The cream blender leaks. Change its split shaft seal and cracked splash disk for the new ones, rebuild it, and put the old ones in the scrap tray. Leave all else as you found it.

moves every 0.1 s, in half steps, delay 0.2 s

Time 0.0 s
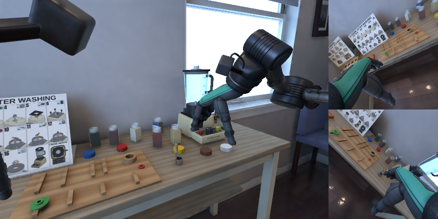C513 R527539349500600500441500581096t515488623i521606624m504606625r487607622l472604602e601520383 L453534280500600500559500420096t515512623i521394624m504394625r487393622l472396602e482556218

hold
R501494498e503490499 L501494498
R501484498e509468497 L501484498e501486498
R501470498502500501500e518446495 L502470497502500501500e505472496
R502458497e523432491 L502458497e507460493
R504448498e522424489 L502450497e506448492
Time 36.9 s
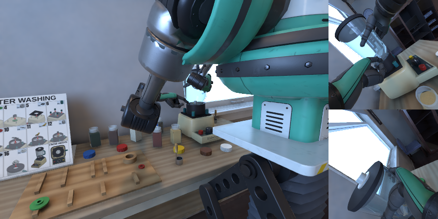C513 R538514465468512594595505531096t489481613i519618618m502614622r485613618l468607601e582448424 L514551456545586522422550463000t533422594i528390621m505459564r490462559l478463555e480528357

R503496499 Li499504501
Li499503501
Li500502501
R504496498498500496500 Li500501500
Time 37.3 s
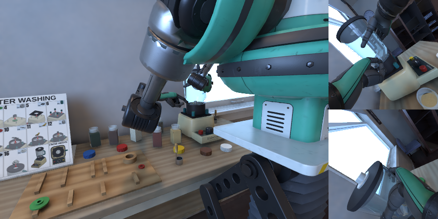C513 R539515465468513594595505531096t490481614i520618618m502614622r485613618l468607601e582448424 L514551456545586522422550463000t533422594i527393623m505459564r490462559l478463555e480527358

L502504497
R505496496499500497500 L503502495i500501500
R505496493501500498500 L503502492i501500500
L505502493
R506496495501500498500 L506502492i502500500
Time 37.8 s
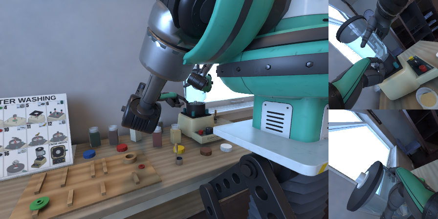C513 R539515465468513594595505532096t490480614i520618618m502613622r486613618l468606601e582448424 L514551456545587522422550463000t533422594i527392622m505459564r490462559l478463555e480528357

R506496495 L507500490i502500500
R506496495500500500500 L507500490
R506496495 L507500490i502500500
R506496495500500500500 L506500492i502500500
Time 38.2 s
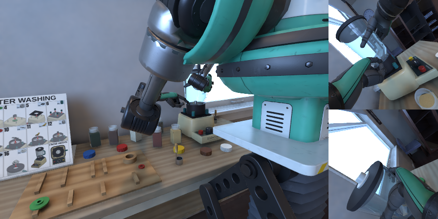C513 R539515464468512594595505532096t490480614i520618618m503613622r486613618l468606601e582448424 L515551454545587522422550462000t533422594i527391622m505459564r490462559l478463555e480529356

R506496495 L506500492
R506498495 L507500493i502500500
R506498495500500500500 L507500493
L507500493i501499500
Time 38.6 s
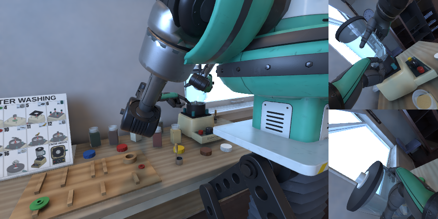C513 R540515464467511594594506532096t490480614i520618618m503613622r486613618l468606601e583448424 L515551453545587522422550462000t533422594i529391622m505459564r490462559l478463555e480529354

R505498493501500498500 L507500493
R505498493501502498500 L506500495
L505500496
L504498498
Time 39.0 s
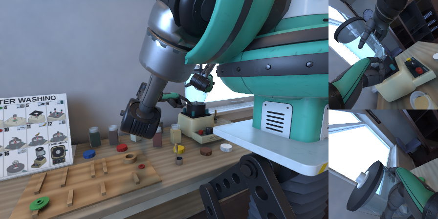C513 R540515463467509594594507533096t491480614i520618618m503613622r486613618l469606601e582449425 L516551452544587522422549462000t533422594i530391622m505459564r490462559l478463555e480530353

R502498497498500499500 Li499499499
Li499498499
hold
hold
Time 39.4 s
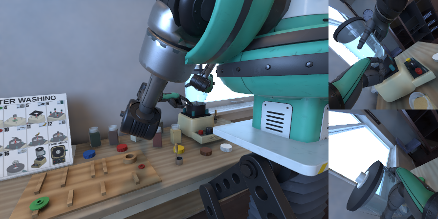C513 R540515463467509594594508532096t491480614i520618618m503613622r486613618l469606601e582449425 L517551452544587521422549462000t533422594i530391622m505459564r490462559l478463555e480530353

R502498497 Li499498499
L503496499i499498499
hold
R503500495 L503496499
L502498501
R502502497 L502498501i500501501
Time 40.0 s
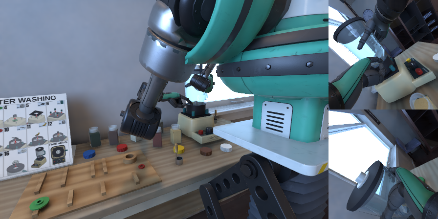C513 R541515463467509594594508532096t491480614i520618618m503613622r486613618l469606601e582449425 L517551452544587521421549462000t533422594i529389621m505459564r490462559l478463555e480530353

L502498501
R502502497
hold
hold
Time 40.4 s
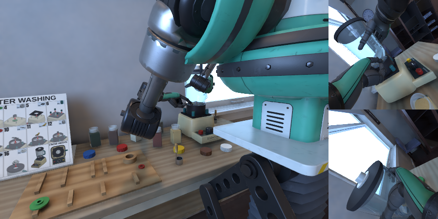C513 R541515463467509594594508532096t491480614i521618618m503613622r486613618l469606601e582449425 L517551452544587522421549462000t533422594i529391622m505459564r490462559l478463555e480530354

Li499499499
hold
L503496499i499498499
L502496497
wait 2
Li499496499
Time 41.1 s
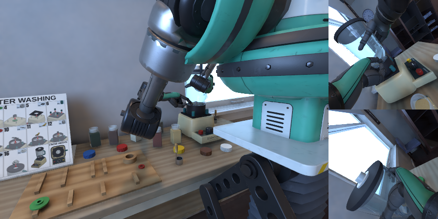C513 R541515463467509594594508532096t491480614i521618618m503613622r486613618l469606601e582449425 L517551452544587521421549462000t533422594i528391622m505459564r490462559l478463555e480530353

hold
Li500496499
L503502499i500496498
L503508499
L503512499i500496498
L503514499
L503514499
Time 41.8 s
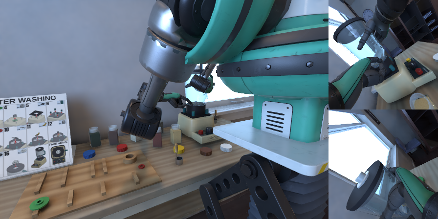C513 R541515463467509594594508532096t491480614i521618618m503613622r486613618l469606601e582449425 L517552452544587522422549463000t533422594i529389621m505459564r490462559l478463555e481530353

L504512501
hold
L507510500
L507512500i499502501
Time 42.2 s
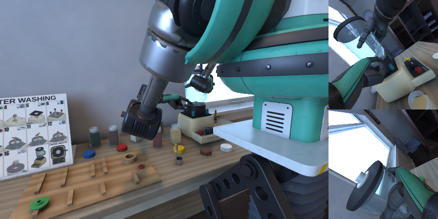C513 R540515463467509594594507532096t491480614i521618618m503613622r486613618l469606601e582449425 L517553452546586522422551463000t533422594i529386619m505459564r490462559l478463555e481530353

hold
Li499503502
Li499504502
Li498505502
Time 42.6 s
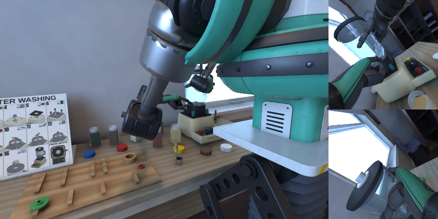C513 R540515463467509594594507532096t491480614i521618618m503613622r486613618l469606601e582449425 L517553452546586523423552463000t533422594i530386620m505459564r490462559l478463555e481531353

Li498506503
Li498507503
L504510498i498508503
L501506496i498507503
L495498489i498508503
L487486484i498508503
L480474479498498503500i499505502
L478464480496496499500i501500500
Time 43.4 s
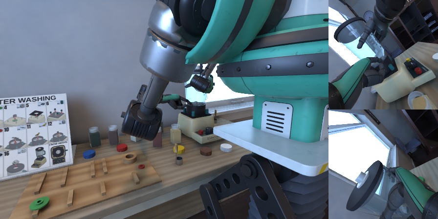C513 R541516463467509594594508532096t491480614i521618618m503613622r486613618l469606601e582449425 L517552451545586522422550463000t533422594i528391622m505459564r490462559l478463555e480531352

L483468486492492494500i501496498
L491480496487486486500i501496498
L496492502484482481500
L498496503480480479500
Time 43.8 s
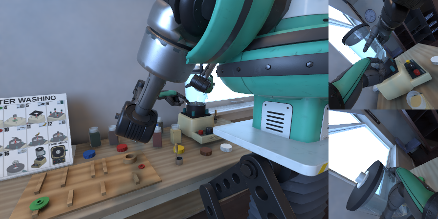C513 R541516463467509594594508532096t491480614i521618618m503613622r486613618l469606601e582449425 L513546448546586521425550458000t533422594i528392622m505459564r490462559l478463555e478531349

L501498503480478479500
L501498503480478479500
L499496504480478479500
L499494504482480480500
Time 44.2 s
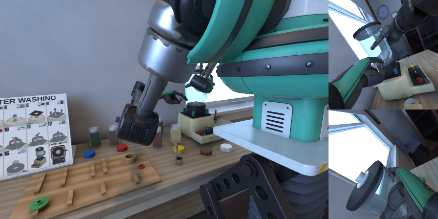C513 R541516463467509594594508532096t491480614i521618618m503613622r486613618l469606601e582449425 L513546448556581517440554441000t533422594i528391621m505459564r490462559l478463555e479533347

L501494506482480480500
L501496506482478480500
L500496507482478480500
L498496506482478480500
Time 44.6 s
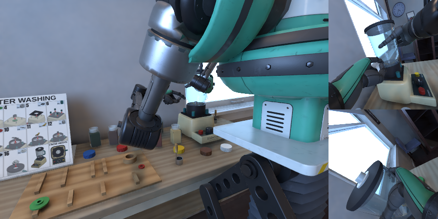C513 R541516463467509594594508532096t491480614i521618618m503613622r486613618l469606601e582449425 L513544450565575515457552426000t533422594i528391621m505459564r490462559l478463555e481535345

L501496506480478479500
L501498506480478479500
L501498506482480480500
L501498506482480480500
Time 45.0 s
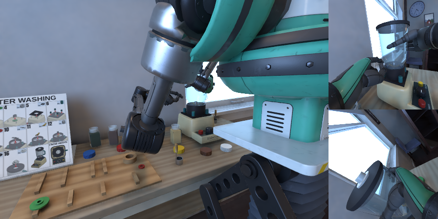C513 R541516463467509594594508532096t491480614i521618618m503613622r486613618l469606601e582449425 L513543451573567516477546414000t533422594i528391621m505459564r490462559l478463555e483537342

L502496504482478480500
L502498504480478479500
L502496504482478480500e506506485
L502496504482480480500e492502483
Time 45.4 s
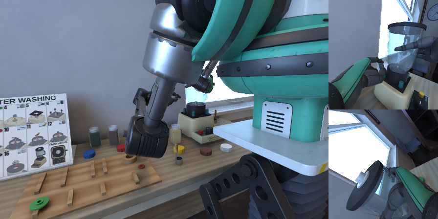C513 R541516463467509594594508532096t491480614i521618618m503613622r486613618l469606601e582449425 L514543453580557520499534406000t533422594i528391621m505459564r490462559l478463555e486539340

L501496503482480480500e488502482
L499498504482478480500e497504486
L501498506480478479500
L502496504481478478500
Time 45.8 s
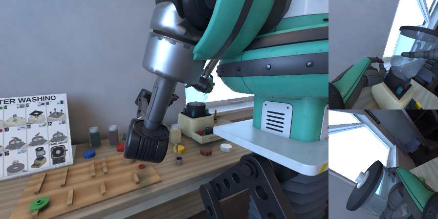C513 R541516463467509594594508532096t491480614i521618618m503613622r486613618l469606601e582449425 L514542454584549524514523404000t533422594i528391621m505459564r490462559l478463555e485539337

L502498504482480480500
L503498502484482484500
L503498502487486486500
L502496501492490490500
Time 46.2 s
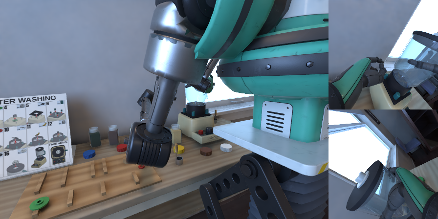C513 R541516463467509594594508532096t491480614i521618618m503613622r486613618l469606601e582449425 L514541456586540532532505405000t533422594i528391621m505459564r490462559l478463555e488540335

L500498500496494495500
hold
hold
hold
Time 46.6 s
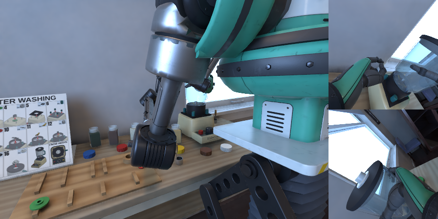C513 R541516463467509594594508532096t491480614i521618618m503613622r486613618l469606601e582449425 L514541456586537534537500407000t533422594i528391621m505459564r490462559l478463555e489541334

Lt500502503i500498499
Lt500520520i498493496m500499513r500501506l500500501
Lt497560532i496486492m500480540r499495531l501502514
Lt488590519i494487491m499440549r497460554l498484544
Lt483589491i495488490m499421529r496420541l493439545
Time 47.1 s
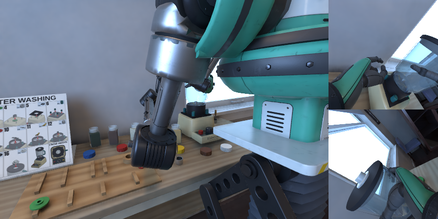C513 R541516463467509594594508532096t491480614i521618618m503613622r486613618l469606601e582449425 L514541456586537534537500407010t533446616i526383617m505457583r491464570l478464559e489541334

Lt487554484m499438504r497421514l490415514
Lt494525485m500470493r501453493l495436487
Lt498511492m500486494l499474483
Lt500504496r501490494l501493492
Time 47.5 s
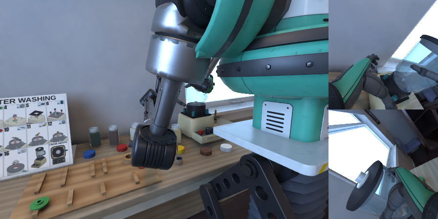C513 R541516463467509594594508532096t491480614i521618618m503613622r486613618l469606601e582449425 L514541456586537534537500407096t516532611i521371607m504377612r487379610l469385594e489541334

Lt500501498i500499500
hold
Lt498500498
L503500499t499494505i500506505m500505505r500505505l501504504
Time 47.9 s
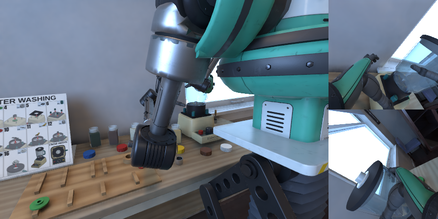C513 R541516463467509594594508532096t491480614i521618618m503613622r486613618l469606601e582449425 L514541456586537534537500407096t516536607i521370607m504370609r488370604l471380589e489541334

R502496497 L506500502500502500500t500488509i500512509m500511509r500511509e488496504
R502494497 L513502506500506500500t500492507i500503502m500501500r500506505l500499500e479492510
R499492497 L520504514500508500500t500487508i499508504m500504501r500505504l500499499e480490518
R499492497 L527504516501510498500t500502499i500504503m500504503r500503502l500501501e495490525
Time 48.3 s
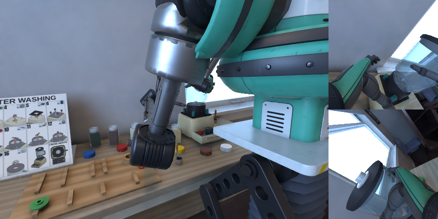C513 R541515463467509594594508532096t491480614i520618618m503613622r486613618l469606601e582449425 L516542457587537532535500406096t515526615i521377613m504376613r488378611l472383592e487540335

R502490497 L534504518501510498500t500503498i500503503m500503504r500503503e497490529
L538506519502512497500t500503498i500501501m500503503e490486532
R502490497 L537506521502514497500t500499501i500501501e491484535
R502490497 L535506519499514497500t500494503i500505502m500504501e495484535
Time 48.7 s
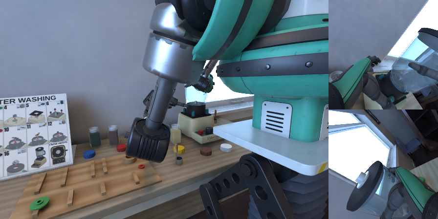C513 R541515463467509594594508532096t491480614i520618618m503613622r486613618l469606601e583449425 L522543461590535526528500404096t515526615i521382616m504380617r488381614l472384594e485538341

R502490497 L537504516500514500500t501479508i500512505m500508502e496484534
R502488497 L538506512500512500500t500497501i500501500m500501500e497486529
R502486497 L535504509500510500500t500506497i500495498m500497500e496488524
R502488497 L528504505500506500500e495490518
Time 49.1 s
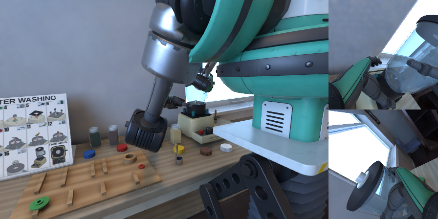C513 R540514463467509594594508532096t491480614i520618618m503613622r486613618l468606601e583448425 L529544464592534517518500402096t516513620i521390620m504386619r488381615l472385594e484535348

R502492497 L519502501500504500500e492492512
L510502500i500499500e494494505
Le496496502
hold
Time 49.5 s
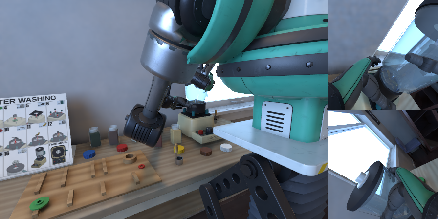C513 R541513463467509594594508532096t491480614i520618618m503613622r486613618l468606601e584447424 L533545465593534514515500401096t515524616i521383617m504382618r488381615l472385594e483533350

hold
L504498498
L506498499
L508498498
L508498498
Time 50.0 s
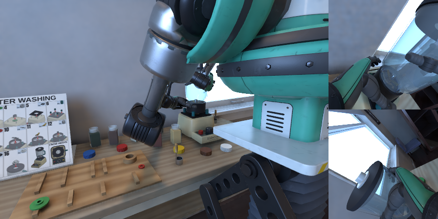C513 R541513463467509594594508532096t491480614i520618618m503613622r486613618l468606601e584447424 L534545465593534514515500401096t515524616i521382617m504382618r488381615l472385594e483533351

L508500498502502501500
L507500500
L507500500
L508500498e496498502
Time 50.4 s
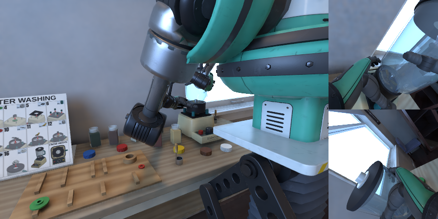C513 R541513463467509594594508532096t491480614i520618618m503613622r486613618l468606601e584447424 L535545466593534513514500401096t515524616i521382617m504382618r488381615l472385594e484533351

L510500500e492496502
L510500500e489494502
L508500498e493496503
L508500498e497498501
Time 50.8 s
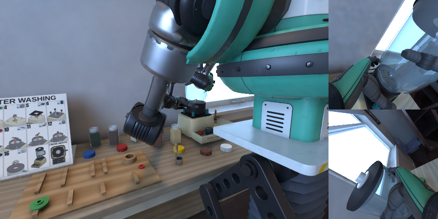C513 R541513463467509594594508532096t491480614i520618618m503613622r486613618l468606601e584447424 L537546466593534513514500401096t515524616i521382617m504382618r488381615l472385594e483532352

hold
hold
hold
Lt500496503i500506504m500506504r500507504l500505504
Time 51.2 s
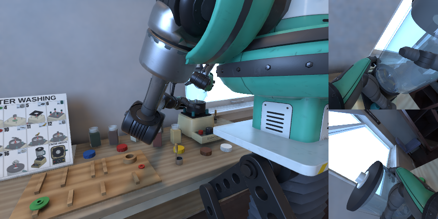C513 R541513463467509594594508532096t491480614i520618618m503613622r486613618l468606601e584447424 L538546466593534514514500401096t515524616i521382617m504382618r488381615l472385594e482532352

Lt500490507i500512507m500512507r500513507l500510508
Lt500489507i500513507m500513506r500513506l500511508
Li500513504m500513503r500512503l500509506
Li500506502m499500500r500505501
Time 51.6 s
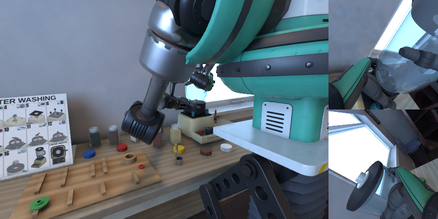C513 R541513463467509594594508532096t491480614i520618618m503613622r486613618l468606601e584447424 L538546466593534513514500401096t515517621i521392623m504392624r488393621l472394601e483532352

Lt501477505i500507502m500501500l501500500
Lt501457505i499515504m500506501l500501500
Lt502445500i499526504m500512501l500502501
L503498499i499529505m500512501r500508501l499500500
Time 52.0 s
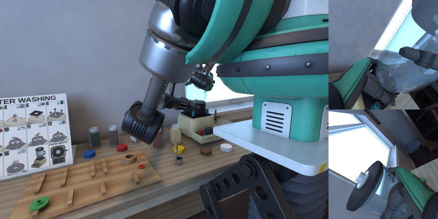C513 R541513463468509594595508532096t491480614i520618618m503613622r486613618l468606601e584447424 L538546466593534513514500401096t515510624i521393624m504396625r488397622l472397603e482532352

Lt503445499i499534505m500517501r500509502l500498499
Lr500509502l500499500
hold
Lr500507501l500502501
Li499532504m500515500l500504502
R502494497
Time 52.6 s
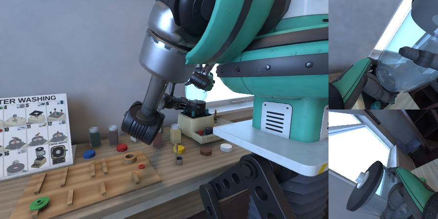C513 R541513463468509594595508532096t491480614i520618618m503613622r486613618l468606601e583447424 L538546466593534514514501401096t515510623i521395624m504397626r488398622l472396603e482532352

R502492497 Ll500504502
R501490496
R502490494 L504500498
R502488494
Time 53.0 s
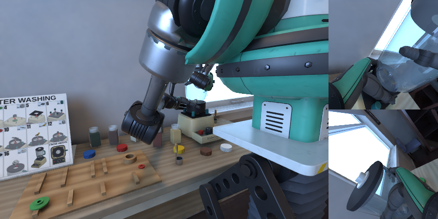C513 R540512464468510594595508532096t490480614i520618618m503613622r486613618l468606601e584447424 L537546466593534513514501401096t516510623i521397625m504398625r487399622l472399604e482532352

R503486492
R503486492
R503486492 Lt499443499r500506501
R503484492 L505504496
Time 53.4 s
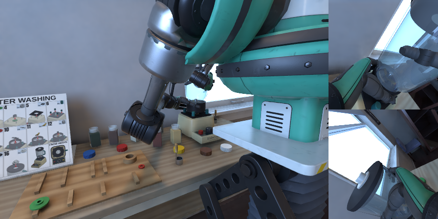C513 R540512464468510594595508532096t489481614i520618618m502613622r485613618l468606601e584447424 L537546466593534513514501401096t517511623i521397625m504398625r488399622l471399604e482532352

R503482492
R503482492
R504480491 L507506497t497443499i499530504m500514501l503502501
R504478491
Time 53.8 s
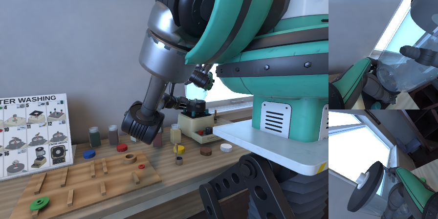C513 R540511464468510594595508532096t488481613i519618618m502613622r485613618l468606601e584446424 L537545466593534513514501401096t517511623i521397625m504398625r488400622l470400605e482532352

R504478491
R503476492 L505508496t496443499r500506501l503500500
R503476492 L505510496
R503474492
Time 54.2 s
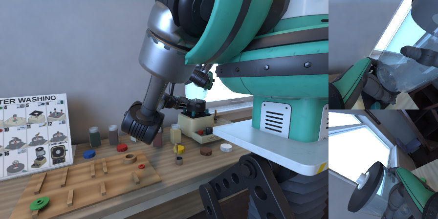C513 R540510464468509594595508532096t487481613i519618618m502613622r484613618l467606601e584446424 L537545466593534513514501401096t517511623i522397625m505399626r488400622l472400605e482532352

R504474491 Lt495443499l501500500
R503472492 L505514496t500442499i498530504r500505500l499502501
R503472492 L504518498
R503472492
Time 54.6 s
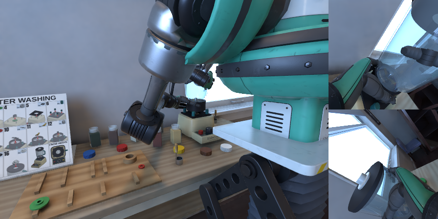C513 R540509464468509594594508532096t486481612i519618618m501614622r484613618l466607601e585445424 L537544466593534514514501401096t518511623i522396625m505399626r489400622l473400604e482532352

Lt498442498m499514500r499506501l500496498
R501480491
hold
Ll500502501
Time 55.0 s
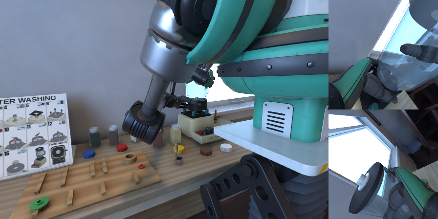C513 R541508464468508594595507532096t484482612i520617619m502614622r484613618l467607600e585444424 L539544466593534514514502401096t523511624i524396625m506399626r488401622l472397603e483532352

hold
hold
R501484491 Ll500498499
R500488493 L496520499
R500492493
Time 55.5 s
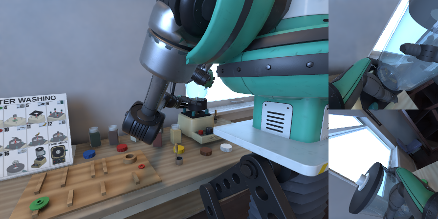C513 R540508464468508594595507532096t483482612i520617619m502614622r484613618l467607600e585444424 L539544466593534514514503401096t523510624i524396625m506399626r488401622l472398604e483532352

R500494493 Ll500502501
R501496491
R501498491
R502500494 L497516501l499498499
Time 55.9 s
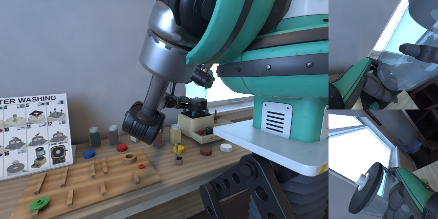C513 R540509464468508594595506532096t485481612i520617619m502614622r485613618l468607601e584445424 L538545466593534514514503401096t522510624i524396625m506399626r488401622l473398604e483532352

R501502496 L497514501
R501504496
R502508497 Li497530504l499501501
R502510497
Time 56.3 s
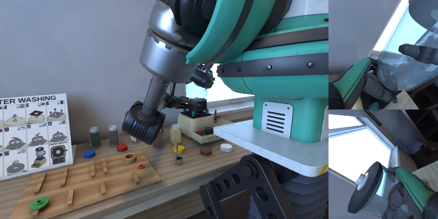C513 R540510463468508594595506532096t487481613i522617619m504613622r487613618l469607601e584446424 L538545466593534514514503401096t521510624i523396625m505399626r488400622l473396603e483532352

R502512497
Lt498443498l500504502
hold
hold
